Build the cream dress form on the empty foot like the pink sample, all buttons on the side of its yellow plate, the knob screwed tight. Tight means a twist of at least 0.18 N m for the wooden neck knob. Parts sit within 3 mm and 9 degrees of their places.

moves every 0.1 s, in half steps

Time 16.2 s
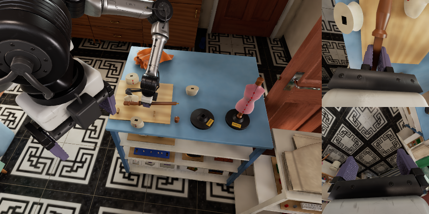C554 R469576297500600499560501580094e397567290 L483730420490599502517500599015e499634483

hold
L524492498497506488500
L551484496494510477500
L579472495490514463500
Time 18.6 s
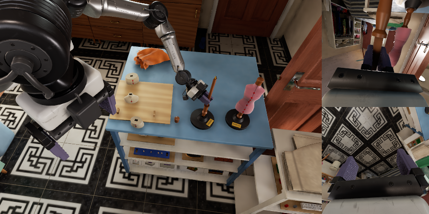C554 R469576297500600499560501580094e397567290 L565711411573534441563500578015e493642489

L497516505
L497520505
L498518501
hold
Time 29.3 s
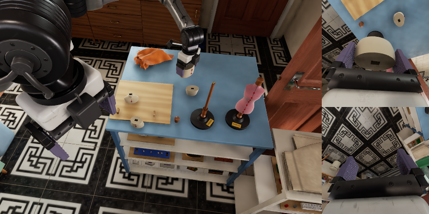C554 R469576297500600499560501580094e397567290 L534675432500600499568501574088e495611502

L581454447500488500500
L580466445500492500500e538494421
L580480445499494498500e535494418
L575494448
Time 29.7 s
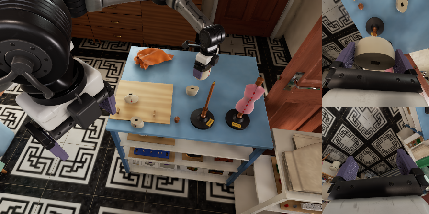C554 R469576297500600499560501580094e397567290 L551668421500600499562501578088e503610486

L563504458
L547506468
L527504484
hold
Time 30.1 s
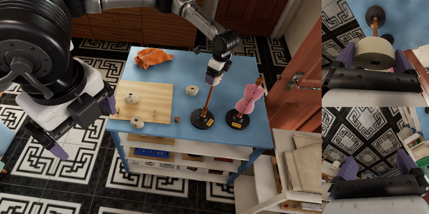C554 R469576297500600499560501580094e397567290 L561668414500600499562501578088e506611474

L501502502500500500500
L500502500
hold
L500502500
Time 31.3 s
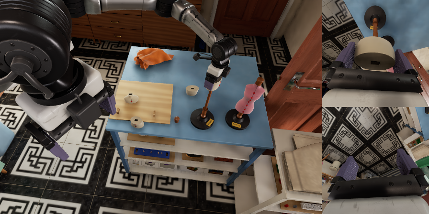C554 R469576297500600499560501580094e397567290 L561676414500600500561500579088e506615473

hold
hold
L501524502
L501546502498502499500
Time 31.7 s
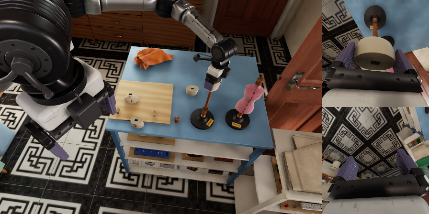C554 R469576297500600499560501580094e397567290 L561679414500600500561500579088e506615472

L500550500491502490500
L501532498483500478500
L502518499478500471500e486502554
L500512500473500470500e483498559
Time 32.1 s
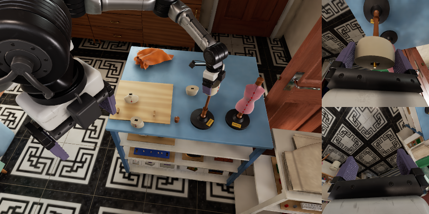C554 R469576297500600499560501580094e397567290 L561685414516598488562500578088e504619478

L500510500473500470500
L499508498475500470500
L501506498475500468500
L502506499475500468500
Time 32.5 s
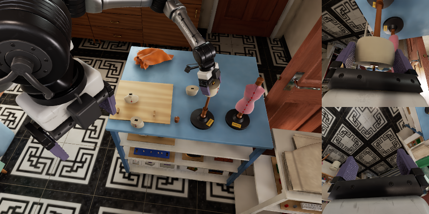C554 R469576297500600499560501580094e396567290 L562687413537588471562500579088e500619489

L502508501475500468500
L502508499475500468500
L501508498473500470500
L500510500476500471500
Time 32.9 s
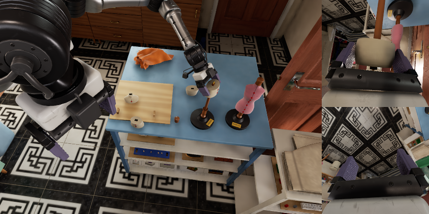C554 R469576297500600500560501580094e396567290 L562689413554572456562501578088e496623496

L500538500482502478500
L502566499491502488500
L501588498496500495500
L499592498
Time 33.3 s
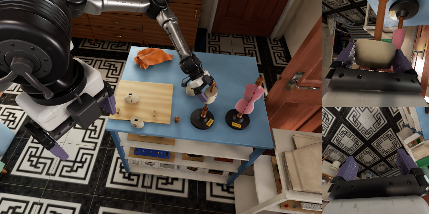C554 R469576297500600499560501580094e396567290 L563702413560564451563501578088e494632495

L498594501
L499592502
L499578502
L499562502e494538477
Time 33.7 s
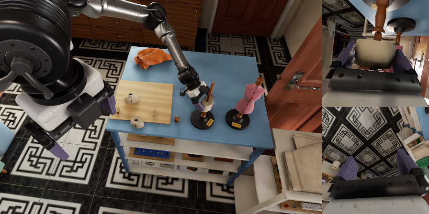C554 R469576297500600499560501580094e396567290 L562720413560564451562501578087e492644489

L501540502
L502522499
L500510500
L500504500
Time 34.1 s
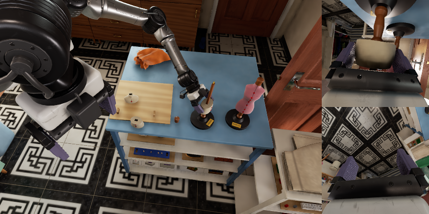C554 R469576297500600499560501580094e397567290 L562724413560564451562501578087e491647487

hold
hold
L498504501501500502514
hold
hold
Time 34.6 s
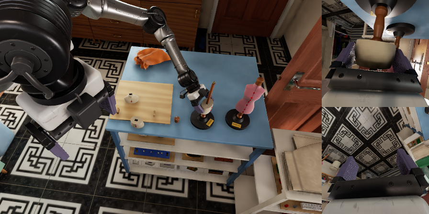C554 R469576297500600499560501580094e397567290 L562724413560564451562501578089e491647487

hold
hold
hold
L492490508
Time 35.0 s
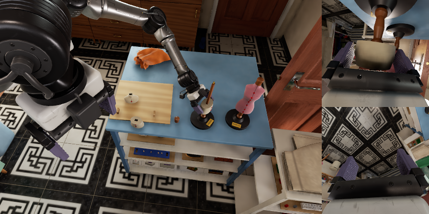C554 R469576297500600499560501580094e397567290 L562724413560564452562501578094e491647487

L477472521
L455460531502502501500
L436454530505504505500
L419464514509508512488
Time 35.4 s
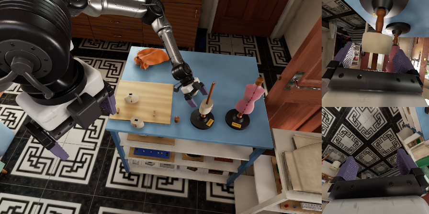C554 R469576297500600500560501580094e397567290 L552716419557567452564500577094e489641497

L407480494516514520500
L401496479521518525500
L404504475524522527500
L406508474525524524500
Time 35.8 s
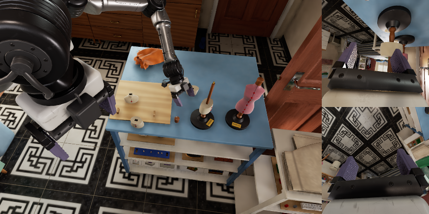C554 R469576297500600499560501580094e397567290 L532715415539581457573501568082e491633500

L408510475525524522500
L406516474525528522500e519494470
L403520473527534522500
L402522475530538519500
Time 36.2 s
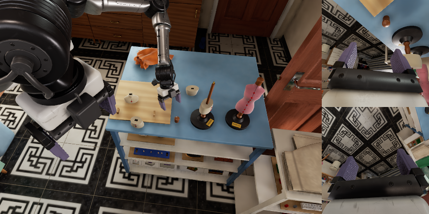C554 R469576297500600499560501580094e397567290 L513718410518593467586501552082e494632495

L400526476531542516500
L401530478533546514500
L407532478532546512500
L409532477532546510500
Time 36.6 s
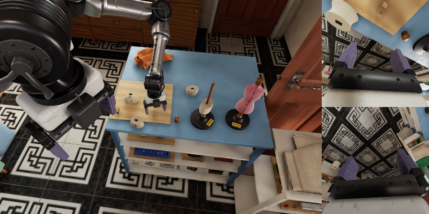C554 R469576297500600499560501580094e397567290 L493725406502599486597501523082e498636484

L409532479533546507500e514526415
L410532481532546504500e511528406
L416530480534546501500e504532401
L427526485529540500500e497534412
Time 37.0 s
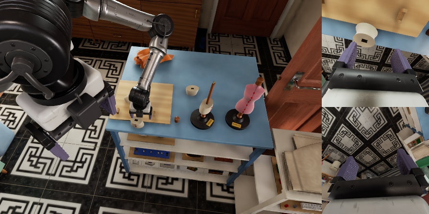C554 R469576297500600499560501580094e397567290 L475731402499600510599502490082e500642465

L445520488522530498500
L469512494512518499500
L487504497
L498500501502502499500
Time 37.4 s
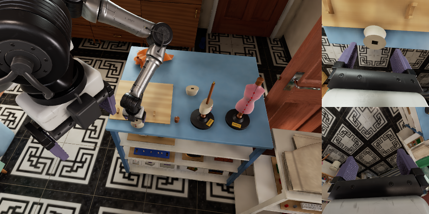C554 R469576297500600499560501580094e397567290 L469733400501598517598503479082e499646456

L500500500
hold
L500510500500500500493
L500528506
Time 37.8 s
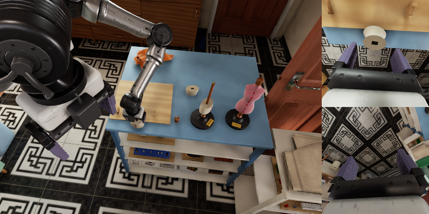C554 R469576297500600499560501580094e397567290 L469734401501598518598503479082e499647455

L498544509
L499550511
L499546511
L500532508
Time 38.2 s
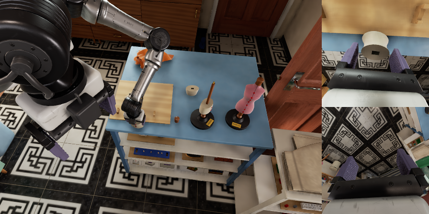C554 R469576297500600499560501580094e397567290 L469744403501598518598503479075e496651455

L499518504
hold
L500502500
L500500500498500501483
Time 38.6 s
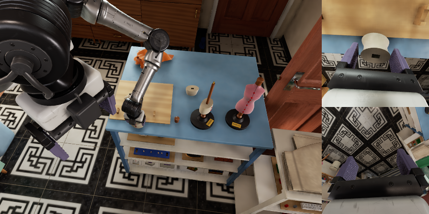C554 R469576297500600499560501580094e397567290 L469745403501598518598503479075e496652455

hold
hold
hold
hold
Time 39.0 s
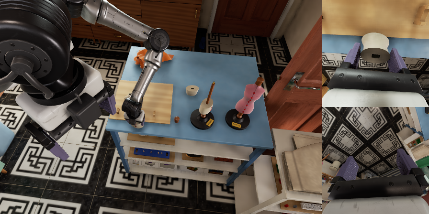C554 R469576297500600499560501580094e397567290 L469745403501599517598503479064e496652455

hold
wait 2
L500496500
L500478500
L502454499
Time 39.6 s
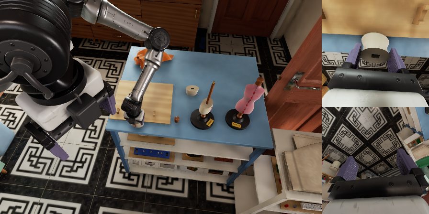C554 R469576297500600499560501580094e397567290 L469742403501599517598503479063e496652456

L509428502500498500500e523458515
L517414502500494500500e526448520
L536414503498484501500
L551424505498476501500
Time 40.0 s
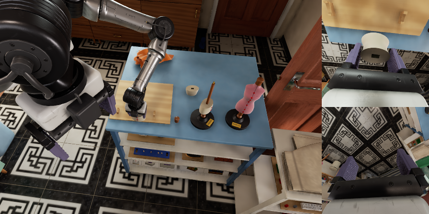C554 R469576297500600499560501580094e397567290 L474726403500599516599502486063e501642461

L562434508496472501500
L562440506496474499500
L549454505496478499500
L534468503498484499500
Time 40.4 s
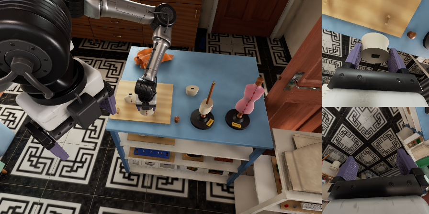C554 R469576297500600499560501580094e397567290 L485715405497599513600502503063e503634469

L517486502
hold
hold
hold
L519482503498492501500
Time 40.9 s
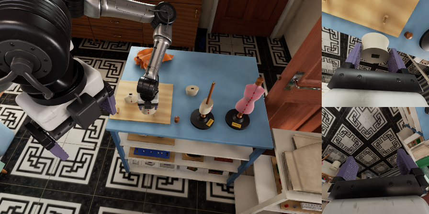C554 R469576297500600499560501580094e397567290 L486713405498599513600502505063e503633471

L543462505498482501500
L569440508496472499500
L579430509495466497500e502454537
L586422510493462498500e502450537
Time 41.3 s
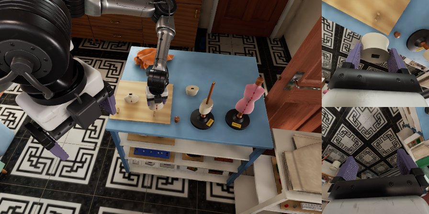C554 R469576297500600499560501580094e397567290 L498703406496599510597502523063e503626477

L586420510493462498500
L586420510495464497500
L586418510497464497500
L587420507495462495500
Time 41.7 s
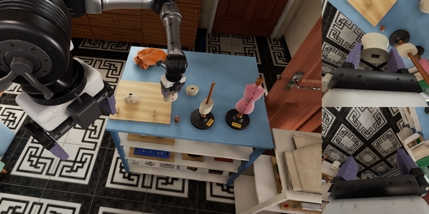C554 R469576297500600499560501580094e397567290 L516686408496600505588501548063e503618483

L588422509495462495500
L586424510496464495500
L588424509496464495500
L590434511496468495500
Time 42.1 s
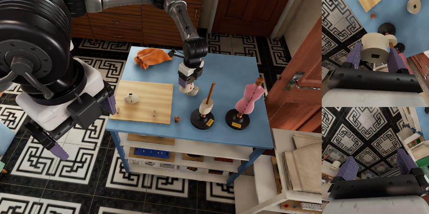C554 R469576297500600499560501580094e397567290 L534670410498600500572501569063e503612484

L594448511497474497500e509476479
L596470511499484498500
L594488509499492498500
L577502510
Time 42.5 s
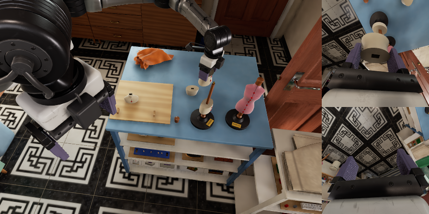C554 R469576297500600499560501580094e396567290 L553663413500600499562501578063e505609478

L560506508
L534506503501500498500
L513504501
hold
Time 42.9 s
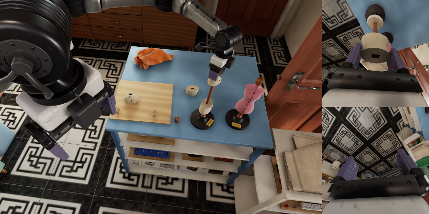C554 R469576297500600499560501580094e396567290 L561663414500600499562500579063e506610474

hold
L498512499
L498526499
L498530499
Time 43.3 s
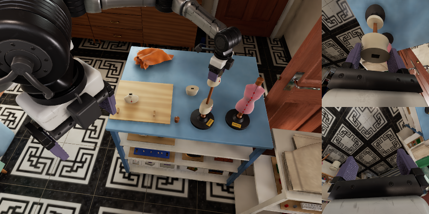C554 R469576297500600499560501580094e396567290 L561666414501600499562500579063e506611474

L500524500
L500518500
L500514500
L500510500
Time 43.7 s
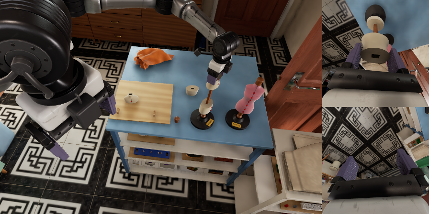C554 R469576297500600499560501580094e396567290 L561670414501600499562500579063e506613473

hold
hold
hold
L500524500
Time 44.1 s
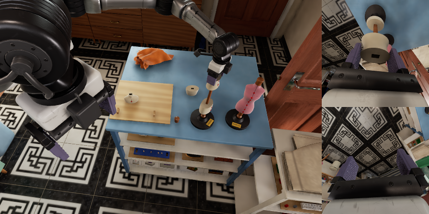C554 R469576297500600499560501580094e396567290 L561671414501600499562500579063e506613473

L500546500498500499500
L500554500492500492500
L502544499485500483500
L504530499481500476500e489506542
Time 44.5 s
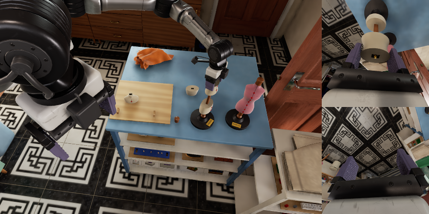C554 R469576297500600499560501580094e396567290 L562681414508599492562501578063e505617475

L503518497478500471500
L505508496475500468500
L503506497473500468500
L503508497473500468500
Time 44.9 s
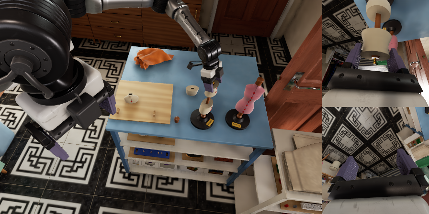C554 R469576297500600499560501580094e397567290 L563683413530592475562501579063e502618486

L503508497475500468500
L504508499475500468500
L503508497475500468500
L503508497475500468500
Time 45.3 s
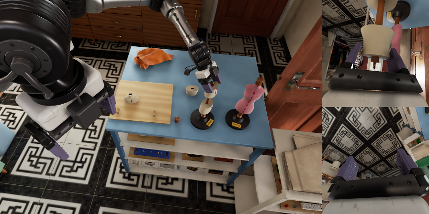C554 R469576297500600500560501580094e397567290 L564685412550577460562500578063e498621494

L503508497475500468500
L503512497475500470500
L502522499476500473500
L500550500485500483500
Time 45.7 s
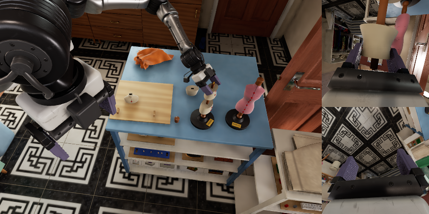C554 R469576297500600500560501580094e397567290 L564688412563558449562501578063e494627498

L500576500
L502580499499500498500
L500566500
L499544502
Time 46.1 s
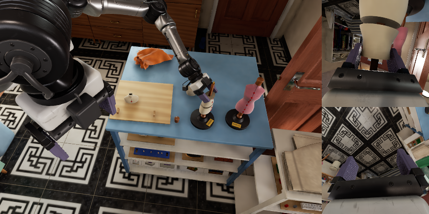C554 R469576297500600499560501580094e397567290 L564703411564557448562501578063e492638495

L500524500
L501510502
L500504500500500500500
hold
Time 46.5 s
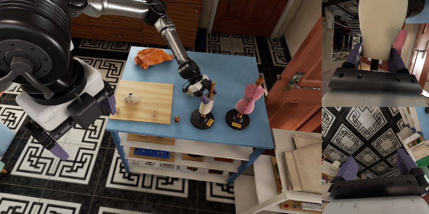C554 R469576297500600499560501580094e397567290 L564705411564556448562501578063e492640494

hold
L498504501500500500514
L498504501500500500512
hold
hold
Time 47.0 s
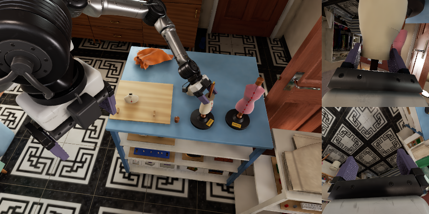C554 R469576297500600499560501580094e397567290 L564705412564556448562501578069e491640494

hold
hold
L491490507500500500508e501484510
L475476521
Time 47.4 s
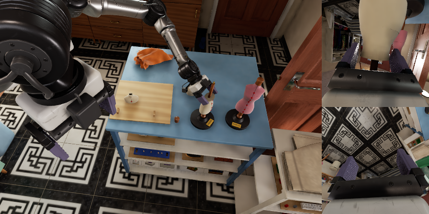C554 R469576297500600499560501580094e397567290 L563705412564556448562501578075e492639495

L462466542503496503500
L454468558507488509500
L463482568511476518517
L481508574518460528500
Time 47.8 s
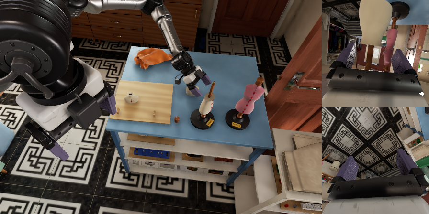C554 R469576297500600500560501580094e397567290 L555699423565562456555501583091e488631505

L493528572518450536500
L496538568516444537500
L497540563512440536500
L496540555507436533500
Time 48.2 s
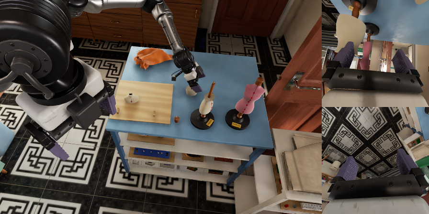C554 R469576297500600499560501580094e397567290 L554706437558581488520501598094e489630504

L496540547502434531500
L495542541499432527500
L494542539496432524500e509518473
L495540536494432522500
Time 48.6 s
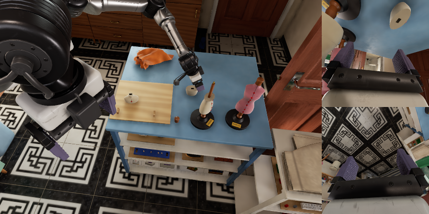C554 R469576297500600499560501580094e397567290 L552714446540591511472501596094e491634499

L497540534491432519500
L494542533490432517500
L494540531488434516500
L496538530484432517500
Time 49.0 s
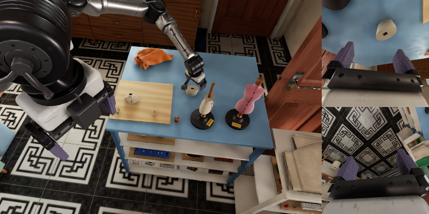C554 R469576297500600499560501580094e396567290 L551723453520596519430501571094e491639495

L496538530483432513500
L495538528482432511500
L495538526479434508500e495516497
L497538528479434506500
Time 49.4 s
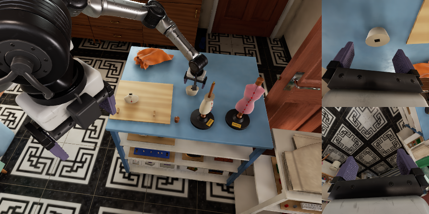C554 R469576297500600499560501580094e396567290 L550731458504599511404500529094e490643493

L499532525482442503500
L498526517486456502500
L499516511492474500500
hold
